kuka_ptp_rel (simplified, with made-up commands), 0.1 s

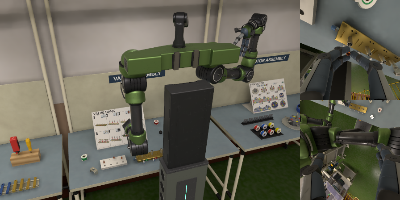R joints 69 68 109 2 111 -2, 163 -448 1665, -18 50 -85, 36 -77 -53, 126, tips 0 -75 146, 12 74 147, -12 74 147. L joints -4 -17 100 42 -76 116, 323 116 918, -22 -10 -97, 42 -91 0, 0, tips 0 9 145, 12 -9 146, -12 -6 146. Torso joints 843. Base. Camera -1059 483 2111, 84 -26 -48, -30 -95 0

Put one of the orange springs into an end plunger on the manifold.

L: PTP_REL {A1 -0.17, A2 -0.20, A3 0.01, A4 -0.23, A5 0.95, A6 -0.58}
